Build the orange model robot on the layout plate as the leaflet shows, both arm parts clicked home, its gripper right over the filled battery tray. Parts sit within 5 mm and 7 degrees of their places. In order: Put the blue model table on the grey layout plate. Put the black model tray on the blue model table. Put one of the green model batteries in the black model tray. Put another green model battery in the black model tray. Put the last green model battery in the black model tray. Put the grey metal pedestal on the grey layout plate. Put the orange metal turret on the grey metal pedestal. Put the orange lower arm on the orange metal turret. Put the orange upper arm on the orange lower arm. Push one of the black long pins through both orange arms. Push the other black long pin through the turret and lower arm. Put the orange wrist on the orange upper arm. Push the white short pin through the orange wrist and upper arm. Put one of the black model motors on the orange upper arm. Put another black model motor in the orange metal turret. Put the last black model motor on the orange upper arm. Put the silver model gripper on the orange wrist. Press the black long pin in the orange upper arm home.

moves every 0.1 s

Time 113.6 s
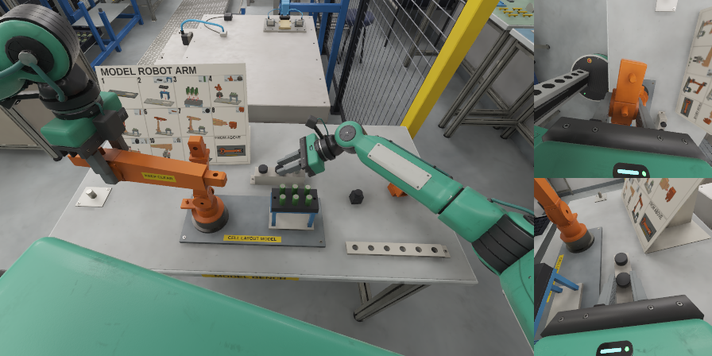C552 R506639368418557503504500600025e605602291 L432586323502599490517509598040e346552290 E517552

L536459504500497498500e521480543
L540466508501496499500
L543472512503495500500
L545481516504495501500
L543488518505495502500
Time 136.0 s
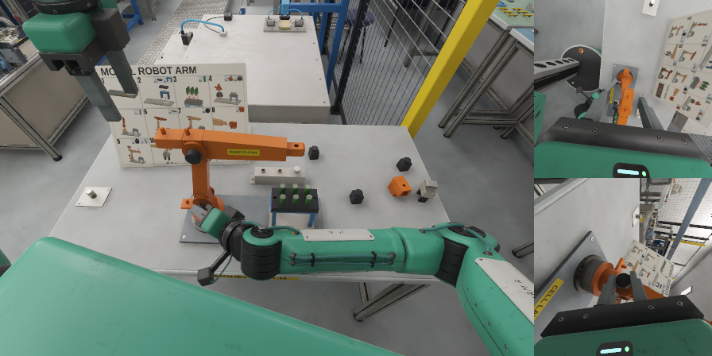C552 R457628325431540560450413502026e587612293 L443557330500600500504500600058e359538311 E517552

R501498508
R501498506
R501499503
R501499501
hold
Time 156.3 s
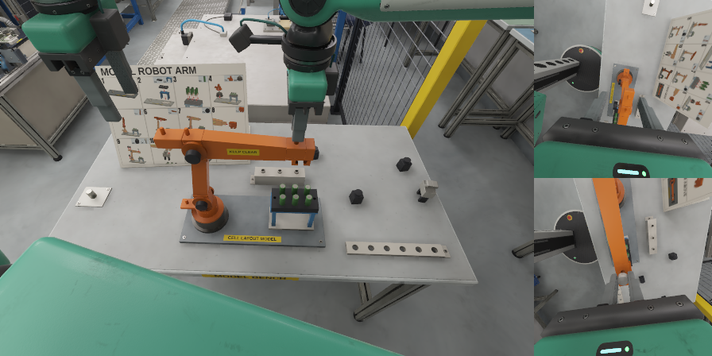C552 R511575333500600500504500600018e596508296 L442557330500600500504500600058e359537311 E517552

hold
R500500499
hold
hold
hold
R501503498
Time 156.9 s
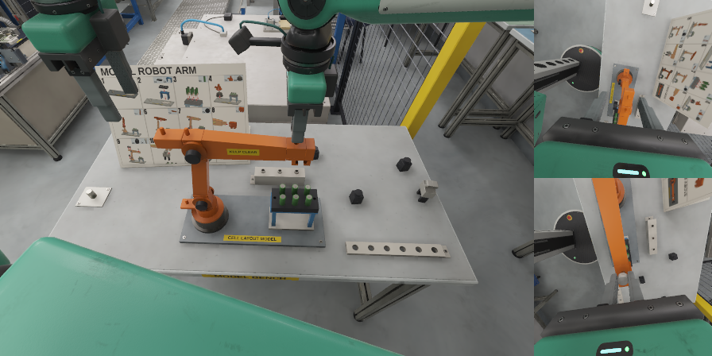C552 R511575333500600500503500600018e595509297 L442557330500600500504500600058e359537311 E517552

R502508498
R501510498
R501509498e499503502
R501507498e498502502
R500503499e499502502
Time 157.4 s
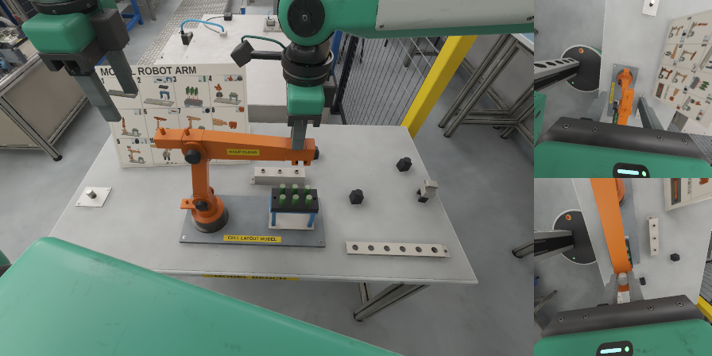C552 R511580333500600500503500600018e596510297 L442557330500600500504500600058e359537311 E517552

R500501499e499502502
Re499502501
hold
hold
R500501499500500500516
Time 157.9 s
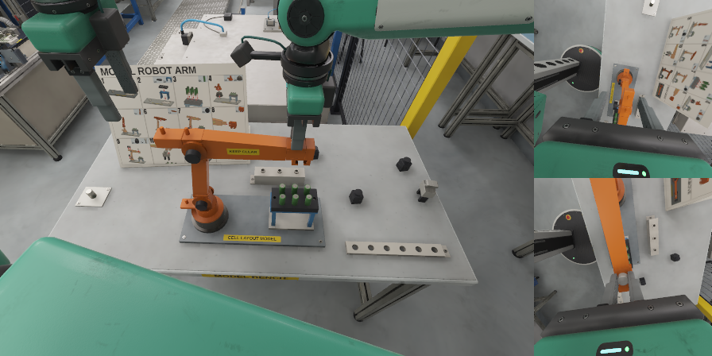C552 R511580333500600500503500600018e595510297 L442557330500600500504500600058e359537311 E517552

hold
hold
hold
R501497498 L502499500
R501491498 L505502507
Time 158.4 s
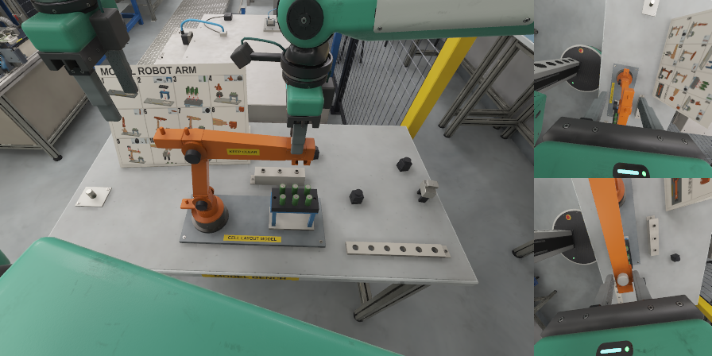C552 R511580333500600500503500600034e596510297 L443557331500600500504500600058e359537311 E517552

R502487498500500500518 L509506517500500500494
R509488499498500501500 L516511530500499500500
R519492499497500501500 L521516540e517498521
R532499499497500501500 L526519544501498498500
R542507498498499501500e533509487 L529520541502496495500
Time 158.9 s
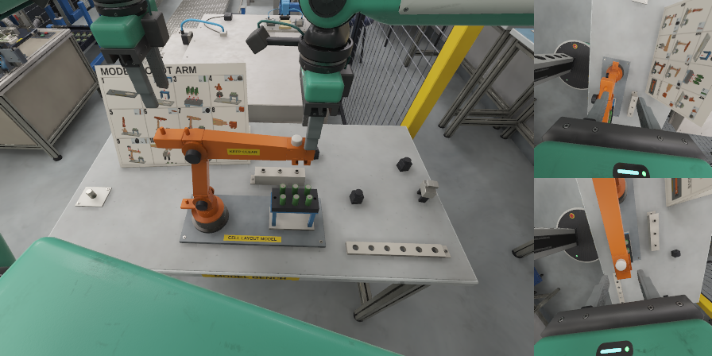C552 R518576333499600497503503600052e602511294 L451564348501600500503500600052e367537320 E517552

R546517502500498503500e538515485 L534523536503495491500
R545525506502497504500e538522485 L539526532504494488500
R540533510504496504500e533527488 L542531525504493485500
R536537513504496504500e529529490 L544535519504493483500
R533539513504496504500e526530491 L544537516503494483500
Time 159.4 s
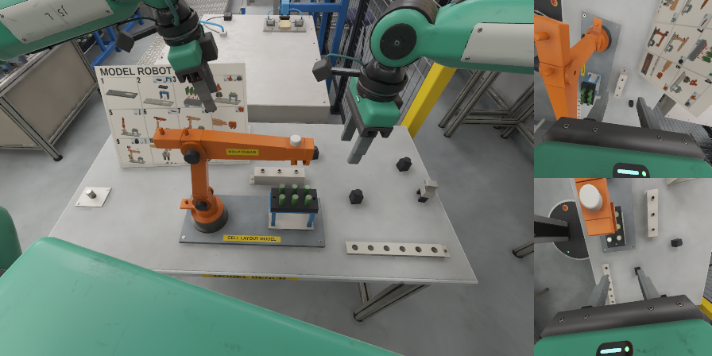C552 R540591337492600500497500600052e621522287 L471580364523597506491496600052e373543327 E517552

R532539513503497504500e523530491 L544538516503496484500
R533539513502498504500e520529491 L543538517502497485500
R533539514502499503500e517528492 L540539518501497487500
R532540514501499503500e514527493 L538539518501498489500
R530541513500499504500 L536540518501499490500
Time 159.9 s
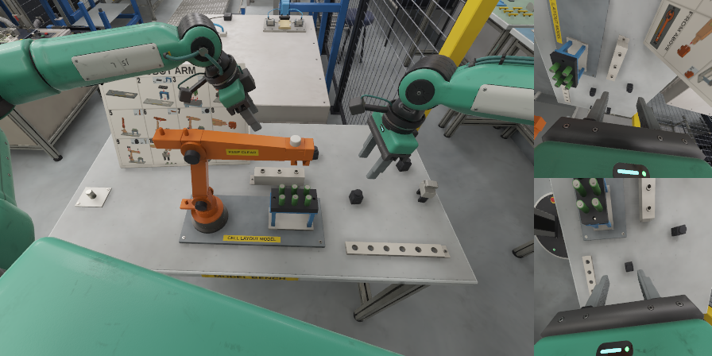C552 R557612345486599503494496600052e631537282 L493601373545589510485497599052e381553335 E517552

R525543510499499505500 L535540519501499490500
R520544507499500505500 L535539520501499491500
R512541505498500505500e502527501 L535540520501500491500
R505534503498499505500e498521504 L535540519501500491500
R498524501499499504500e497518505 L534540518502500491500
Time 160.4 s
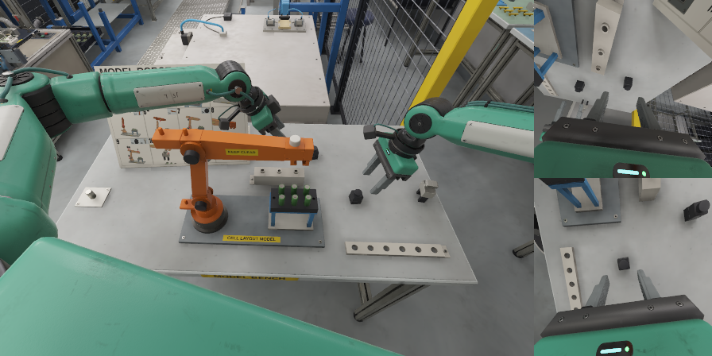C552 R566634349476597499492499600052e634551281 L511623384558581510484499599052e394567341 E517552

R496516499499500502500e497513504 L534538517502500492500
R497508499500501501500 L531533514501500492500
R498504499 L527528511501500492500
L520519508501500494500
R498500498 L514513503501500496500
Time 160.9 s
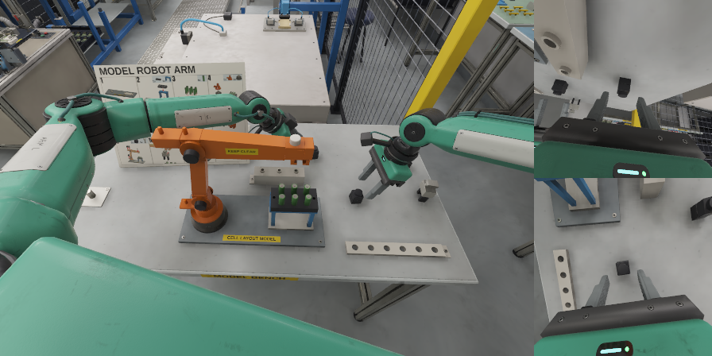C552 R564639349474597498493500600052e633555281 L526639391568573511485500599052e407581344 E517552

R499499498 L509506501
L505503500
L503500500
L501500499
hold
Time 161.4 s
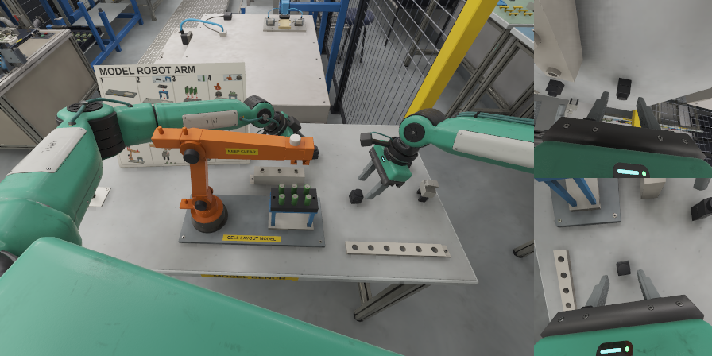C552 R564639349474597498493500600052e633555281 L529642392569571511484500599052e410583344 E517552

hold
hold
hold
L499499499
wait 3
R497507499 L505505500500501499500
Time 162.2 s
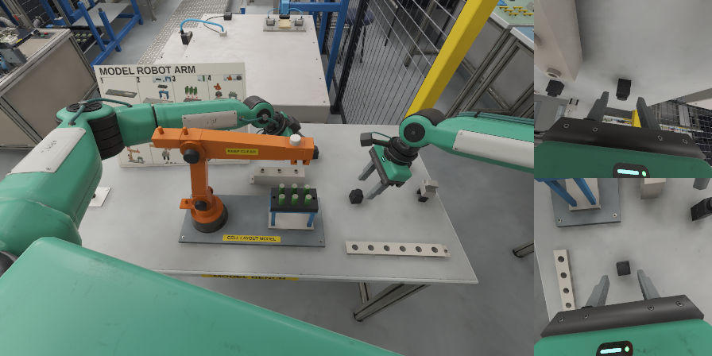C552 R564639349474597498493500600052e633555281 L529642392569571511484500599052e410583344 E517552

R494515500 L510511501
R493521500 L514514501500501499500e519509502
R494521499500501500500 L516514501500501500500
R495517499 L513512500500501500500
R496513498 L509509500
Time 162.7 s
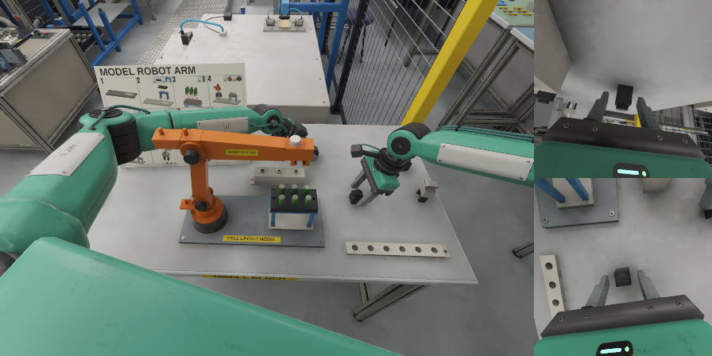C552 R561650349474596498494500600052e630560284 L536650393570571509487500599052e417588345 E517552

R498507499 L505504501
R498504499 L503502500
hold
hold
R500499499500500500460 L500499499500500500460
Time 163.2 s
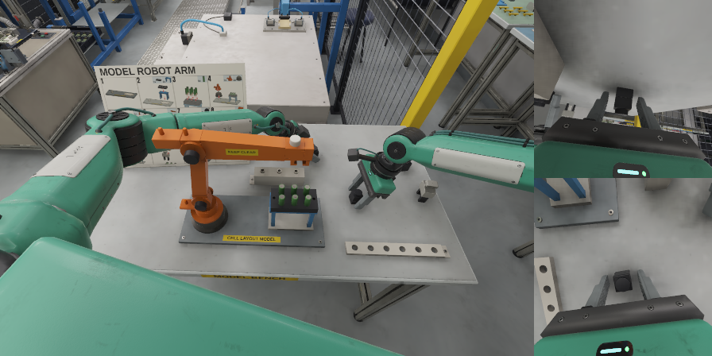C552 R560652349474597498494500600052e630562284 L537651393570570509487500599052e419589345 E517552

R500499499500500500460 L500499499500500500460
R500499499500500500460 L500499499500500500460
L499499499500500500472
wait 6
R499498500
hold
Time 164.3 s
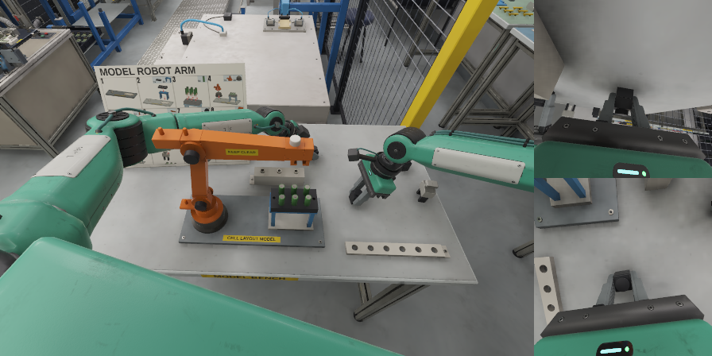C552 R561652350474597498494500600027e630562284 L537651394570570509487500599028e419589345 E517552

hold
hold
R498490499
R495478499e499489502
R487465500e496481505 Le503501500
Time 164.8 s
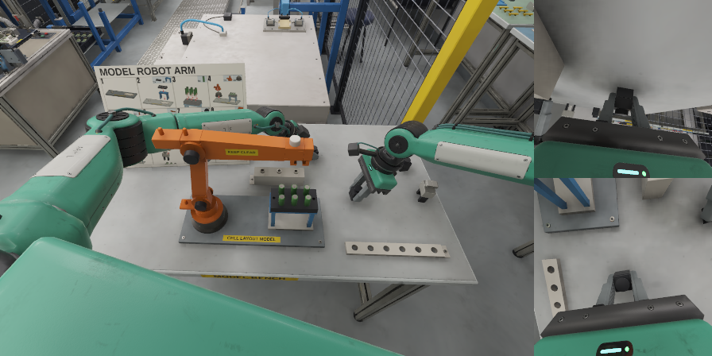C552 R559646350474597498494500600027e630560284 L537651394570570509487500599028e419589345 E517552

R478457500500501500500e493479508
R472453499e490477510 Le504501501
R469453497499501500500e488478511
R466454498e486480512
R466455500e483478513
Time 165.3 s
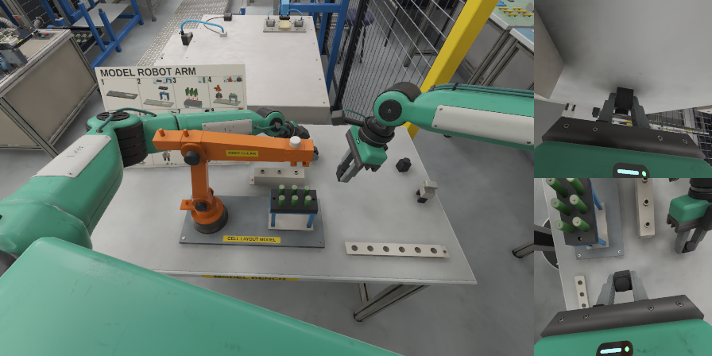C552 R543623350474597498495500600027e625548289 L537652394570570509487500599028e420589345 E517552

R465457501500501500500e480478514
R465457501e480480513
R465457501e478480513
R465457501e476479513
R463457502500501500500e472479514
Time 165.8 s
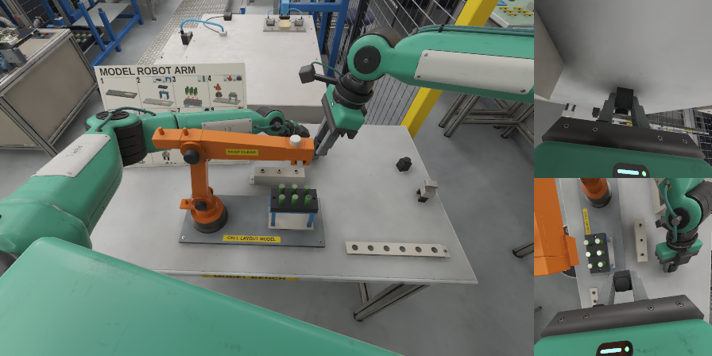C552 R525599351474597499497501600027e614535296 L537651394570570509487500599028e419589345 E517552

R462458503e470480514
R460460503499501500500e466481514
R458462502499501499500e463482514
R455467497500501499500e462483513
R453470492501502499500e463483510
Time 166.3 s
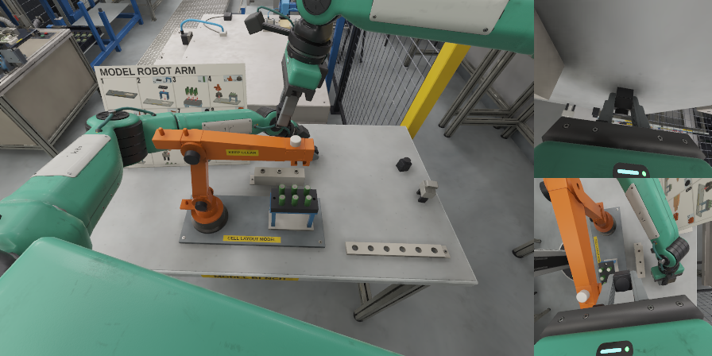C552 R502580352476597498499502600027e596523302 L538651393571570509487500599028e420589345 E517552

R453474487e463484508
R453477483500501500500e464486506
R452479480500502501500e465487504
R451480478e464487503
R454482477501502501500e465488502
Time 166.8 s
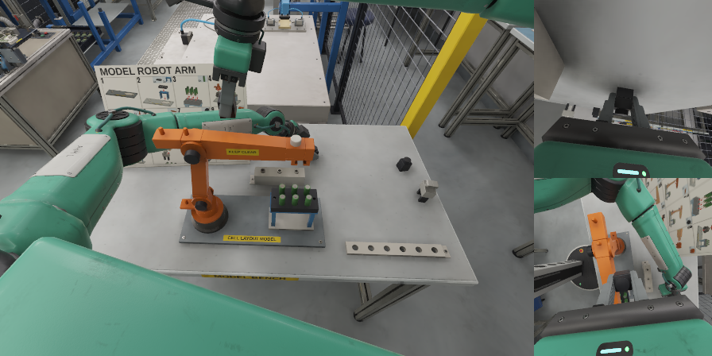C552 R476568343476597499502501600027e577514305 L538651394571570509487500599028e420589345 E517552

R457486477e467490501
R464489480501501501500e472493500
R471493484500501501500e477496500
R482498489500501502500
R490503493
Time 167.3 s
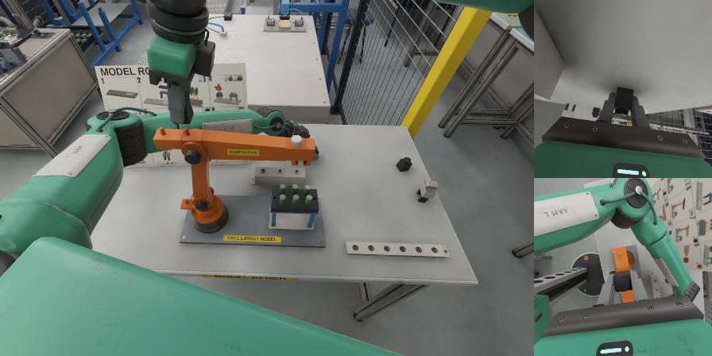C552 R461565335474597501504501600027e563510305 L538651394571570509487500599028e420589345 E517552

R497505496
R500504498
R501502499
hold
hold
R501499499
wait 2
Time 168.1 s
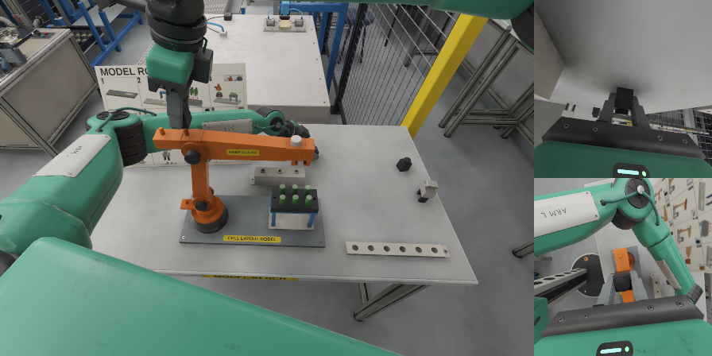C552 R460567335474597500504501600027e563511305 L538651394571570509487500599028e420589345 E517552

hold
hold
R501499498
R502499498
R502499498
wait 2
R501504499501500500500
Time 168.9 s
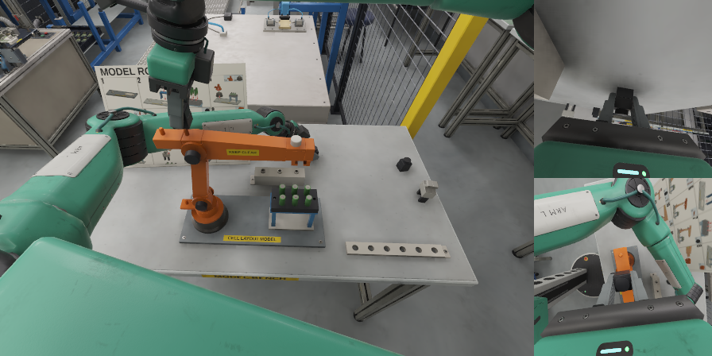C552 R460567334474597501504501600027e563511305 L538651394571570509487500599028e420589345 E517552

R502508499501499500500
R502509498
R502508498
R502506498
R502503499
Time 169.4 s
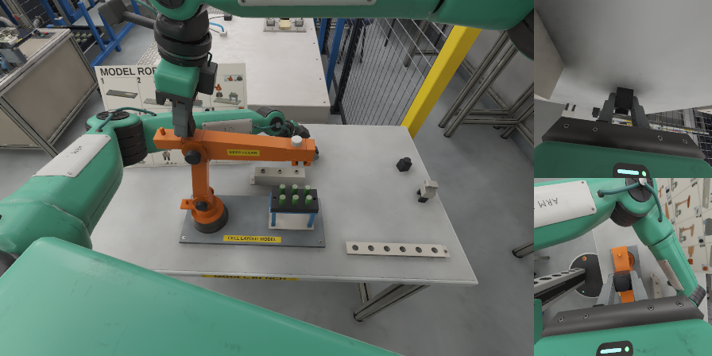C552 R461572334474597501503500600027e564513306 L538651394571570509487500599028e420589345 E517552

R501501499
hold
hold
hold
R501502499
R500504499
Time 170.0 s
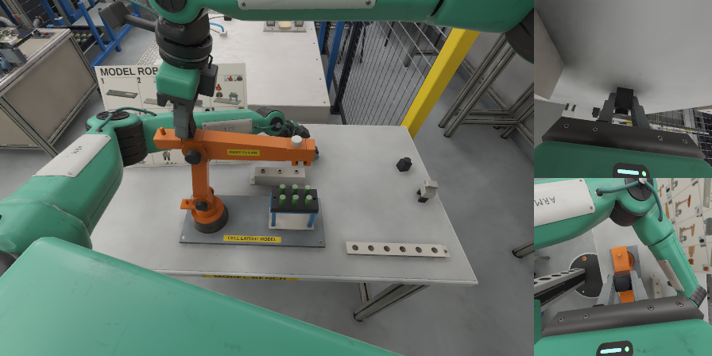C552 R461573335474597501503500600027e564513307 L538651394571570509487500599028e420589345 E517552

R501503499
R501501499501500500514
R501500499501500500513
hold
R501499498
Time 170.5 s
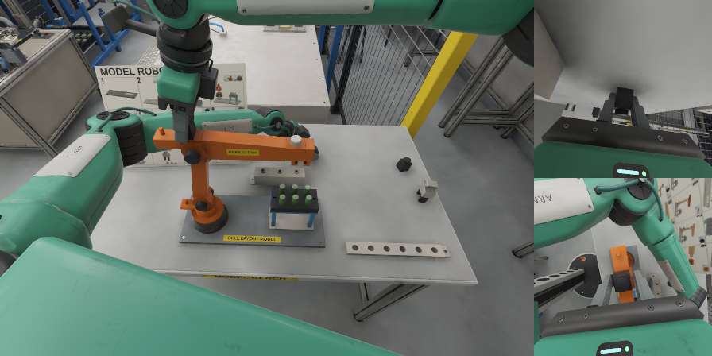C552 R460574335474597502503499600040e564514307 L538651394571570509487500599028e420589345 E517552

R502498498e499498499 L501497498
R504489498e501494497 L499489498501500500500
R506481498 L495479497501501499500
R506477497 L485469494502502499500
R507479498 L474463489502502499500
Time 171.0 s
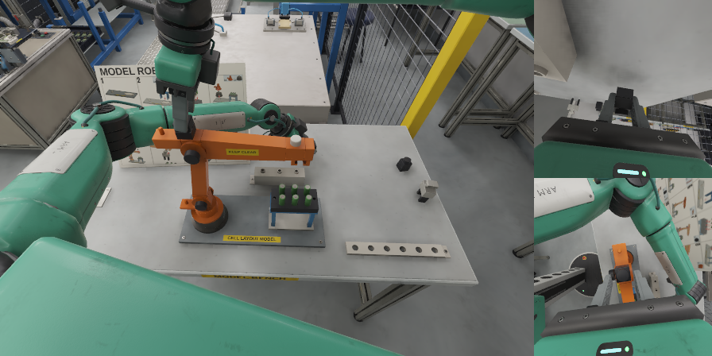C552 R462566334474597502503499600040e565510305 L533642392571569510488498599028e415585345 E517552

R515486501 L464462485501502499500
R525493504501500501511 L458466482501502499500
R538498508e534502496 L456470481501502499500
R548501512501500501500e541504494 L455472480500502499500
R554503513e544509494 L453475479500502500500
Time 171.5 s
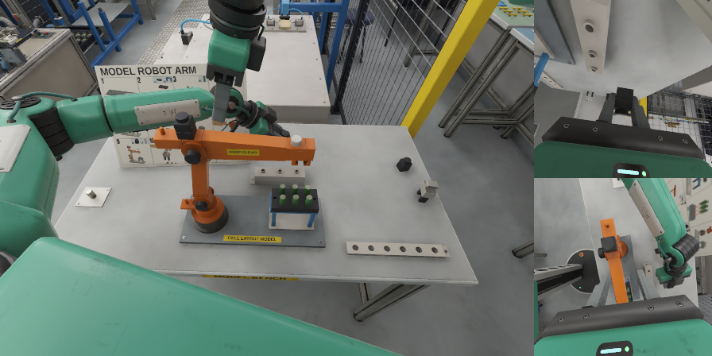C552 R481565339472596503503498600051e580510303 L510625383573568509491497600027e390576337 E517552

R555505513e543512493 L451477479500502500500
R555505514e541512491 L450480479
R554505513e538513490 L448484479499502500500
R554506512e536513489 L448485478499502500500
R553508512500500499500e533513488 L449487476499502500500
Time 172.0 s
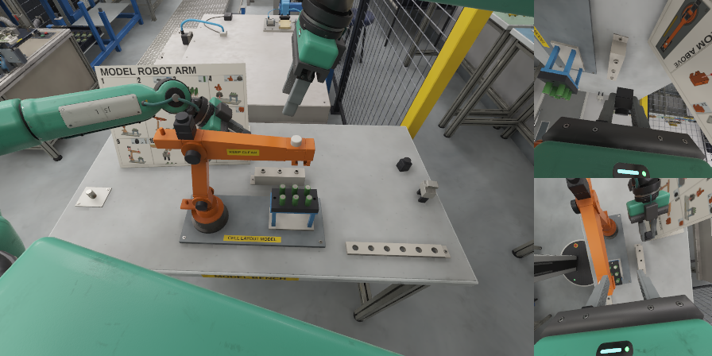C552 R509568347472596503503498600051e602516297 L483616372573568507493497600027e367568321 E517552

R553512512499499498500e529515490 L449490474499502500500
R551517513498499498500e525516491 L449494472499503500500
R548525513 L449499471498503501500
R545531513498500499500 L451502469498503501500
R543533512498500501500 L457506466499503501500
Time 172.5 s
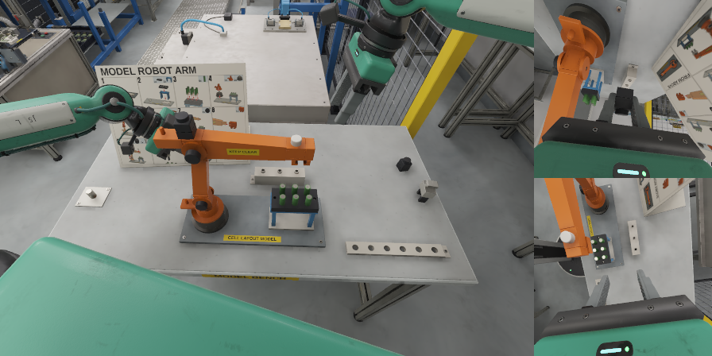C552 R535581354474597499502501600051e617526292 L456615358573569503498499600027e349560297 E517552

R542533512e519524493 L464509462499503501500
R542532511500500502500e518522492 L476511458499504501500
R542530512500500503500e517521491 L488511457499504501500
R543530513500500503500 L497510464500503502500
R544530514500500503500 L502509473501503502500
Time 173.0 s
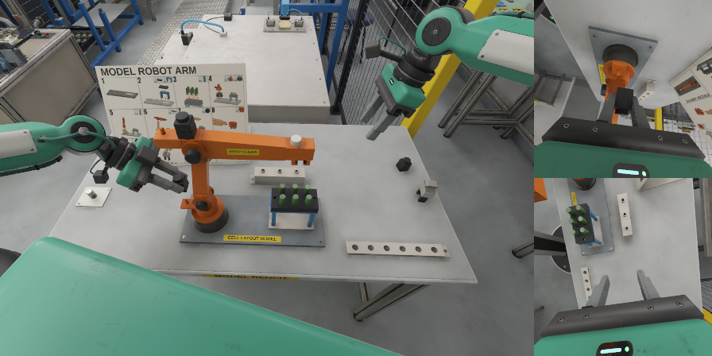C552 R557598362469595498502502600051e627538287 L447621338571570498503499600028e342553281 E517552

R544530514501500503500 L503509484500501501500
R545530513501500503500 L502508492
R545529513501500503500e507521496 L501506496499500500500
R544528513500500503500e504519497 L501504498
R544528513500500503500e502519498 L500502499
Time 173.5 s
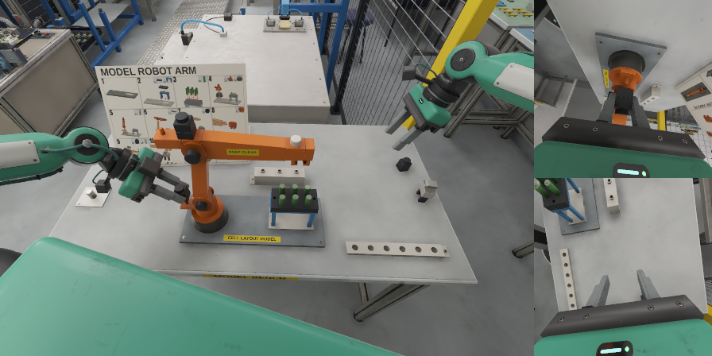C552 R581614369463593498501502600051e632550283 L448625335571571497504500600027e342553280 E517552

R544529512501500504500e500520500 L500501499
R544529512501500504500e498521501
R543529513501500504500
R541528513501500504500
R539527512501500504500
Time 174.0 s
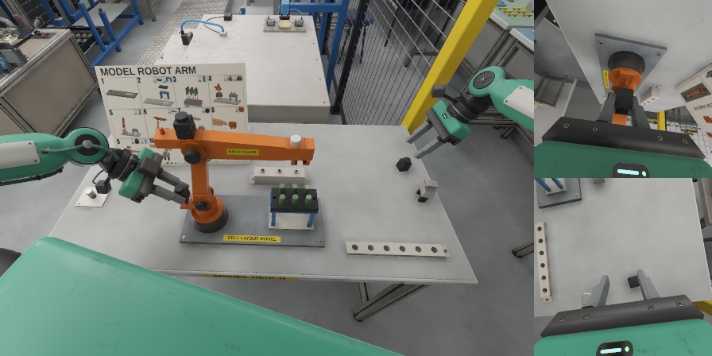C552 R604630377456590499501501600051e631562284 L448625335571571497504500600027e342553280 E517552

R532524510501500504500
R524521508501501504500
R513516505501501504500
R505511502501500503500
R500507500
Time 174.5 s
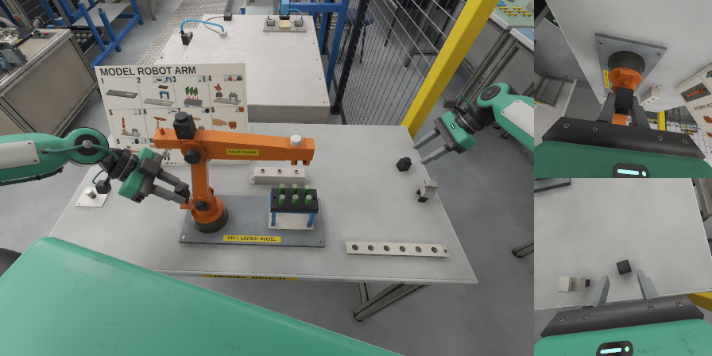C552 R613639380450586500501500600051e623571290 L448625335571571497504500600027e342553280 E517552

R498503499
R499501499
R500501498
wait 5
L501499499
hold
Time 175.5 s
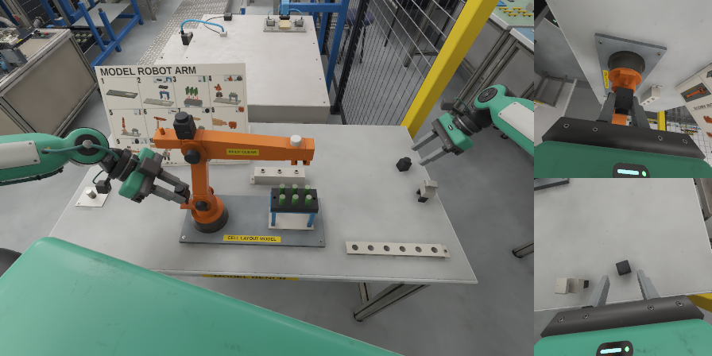C552 R612640380450587500501500600051e623572290 L448625335571571497504500600027e342553280 E517552

hold
hold
R499502499500497500500 L501504499500499500500
R497505500500493500500 L501508499
R495507501500492500500 L501510500
R493508501500492500500 L500508500
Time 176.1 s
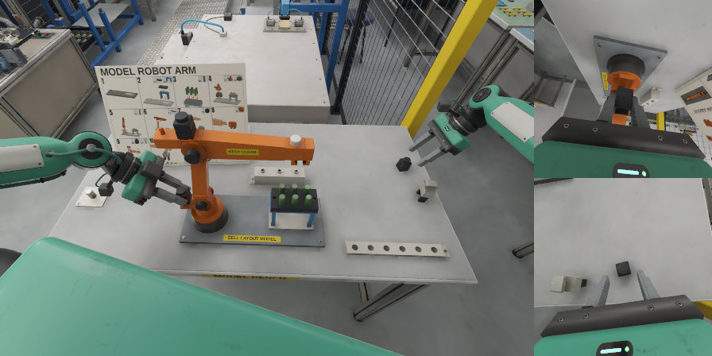C552 R611642381450586496493500600051e618573294 L448628335571571498503500600027e343554281 E517552

R491513499500495500500 L500506499
R490517497500497500500 L500504498
R491518496
R492514497
R494508497 L501499499
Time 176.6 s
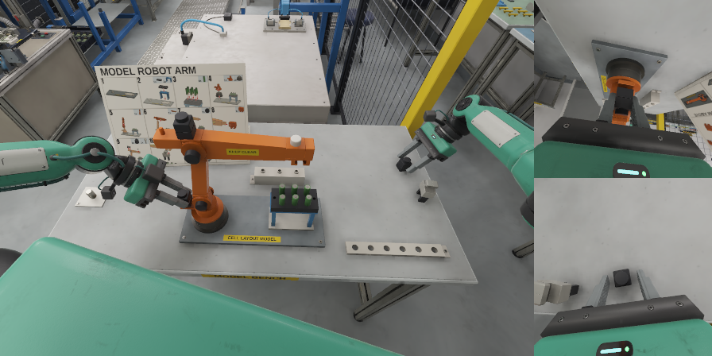C552 R606651381450586493487500599051e612578297 L448630335571571498503500600027e343554282 E517552

R496504497
hold
hold
R500499499501500500460
R500499499501500500460
